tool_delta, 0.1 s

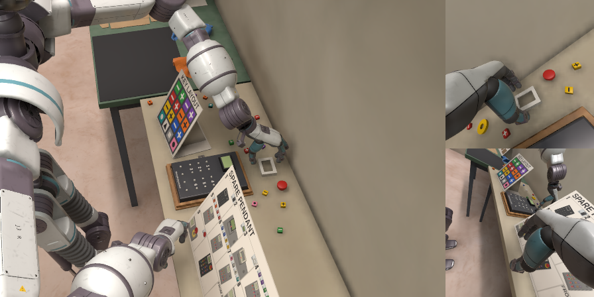R -136 1217 699, 2 100 6, 37 -6 93, 70, tips 21 13 153, 30 103 155, 6 104 155. L 175 1268 1102, 1 100 1, -99 1 -17, 70, tips 21 -13 153, 30 -103 155, 6 -104 155. Base. Camera 2094, 1 74 67, 100 -1 0

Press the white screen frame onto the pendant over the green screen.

R500500500t500500500i500500500m500500500 L500500501500500500501t500500500i500500500m500500500
